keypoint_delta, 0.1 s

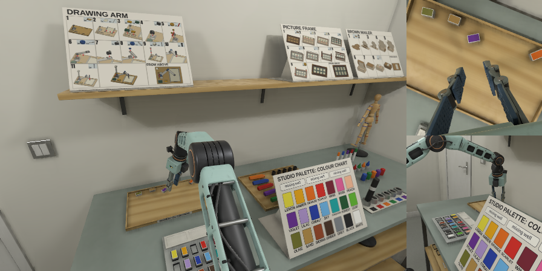R -152 570 731, -25 95 17, 55 -1 84, 39. Base. Camera 667, 0 39 92, 100 0 0

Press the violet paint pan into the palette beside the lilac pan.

R467512528491496514497496510
